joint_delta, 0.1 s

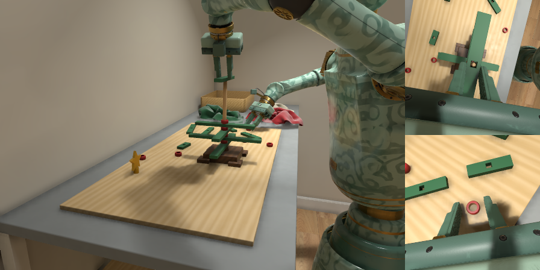R joints 116 112 -124 126 -97 40 -40, 401 -403 30, 56 39 -73, 56 -83 -1, 40. L joints 133 19 -100 86 -74 87 -64, 502 -12 283, -7 -39 -92, -98 19 -1, 23. Torso joints 226. Base. Camera 467 888 341, 11 -96 -26, -99 -11 0

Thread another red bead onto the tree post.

R500500500500499499502500 L496503499507498493504477 B500500500
